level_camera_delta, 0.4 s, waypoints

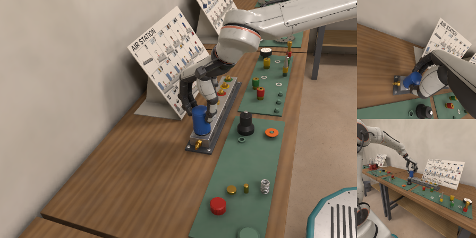R 0 494 706, -1 100 -1, -64 1 77, 43, tips 22 35 176, 34 99 177, 9 99 177, -15 61 80, -31 59 72. Base. Camera 598, -8 58 81, 99 13 0

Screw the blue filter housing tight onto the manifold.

R499501500502580499485t501517496i498491499m500493498r500500500l501500500 B500500500
